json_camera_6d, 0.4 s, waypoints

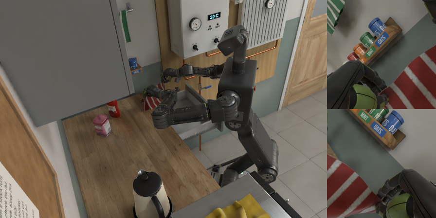R 8 -193 1792, -30 53 79, -81 -58 8, 0, tips 15 45 122, 21 58 125, 4 57 125, -13 53 122, -27 55 109. L -101 -93 1686, -51 36 78, 60 80 2, 0, tips 16 -43 123, 21 -57 125, 4 -56 126, -13 -51 122, -28 -52 110. Base. Camera 2002, -9 -78 -62
{"right": {"position": [0.008, -0.193, 1.792], "rotation": [-0.498, 0.618, -0.608, -0.813, -0.576, 0.080], "gripper": 0.000, "thumb": [0.015, 0.045, 0.122], "index": [0.021, 0.058, 0.125], "middle": [0.004, 0.057, 0.125], "ring": [-0.013, 0.053, 0.122], "little": [-0.027, 0.055, 0.109]}, "left": {"position": [-0.101, -0.093, 1.686], "rotation": [0.614, -0.483, 0.624, 0.603, 0.798, 0.024], "gripper": 0.000, "thumb": [0.016, -0.043, 0.123], "index": [0.021, -0.057, 0.125], "middle": [0.004, -0.056, 0.126], "ring": [-0.013, -0.051, 0.122], "little": [-0.028, -0.052, 0.110]}, "base": [0.000, 0.000, 0.000]}

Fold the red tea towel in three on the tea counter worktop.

{"right": {"position": [0.008, -0.193, 1.792], "rotation": [-0.499, 0.618, -0.607, -0.813, -0.576, 0.081], "gripper": 0.000, "thumb": [0.017, 0.056, 0.117], "index": [0.020, 0.048, 0.121], "middle": [0.004, 0.053, 0.123], "ring": [-0.013, 0.053, 0.122], "little": [-0.028, 0.055, 0.109]}, "left": {"position": [-0.101, -0.093, 1.686], "rotation": [0.614, -0.483, 0.624, 0.603, 0.798, 0.024], "gripper": 0.000, "thumb": [0.017, -0.058, 0.117], "index": [0.020, -0.046, 0.121], "middle": [0.004, -0.051, 0.123], "ring": [-0.013, -0.051, 0.122], "little": [-0.028, -0.053, 0.110]}, "base": [0.000, 0.000, -0.063]}
